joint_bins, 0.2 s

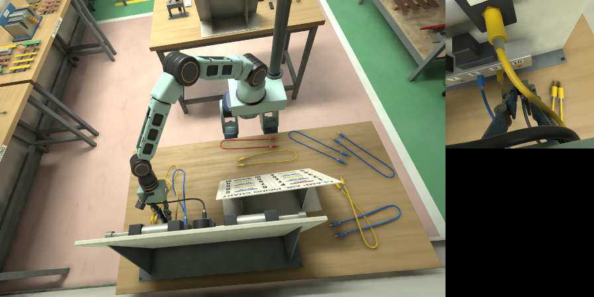R joints 58 50 16 78 20 36 -65, 572 -431 81, 51 3 -86, 2 -100 -2, 13. Torso joints 369. Base. Camera 737 -106 967, -46 -6 -89, 8 99 -11

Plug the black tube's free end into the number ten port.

126 129 126 128 127 124 130 0 128 128 128 128
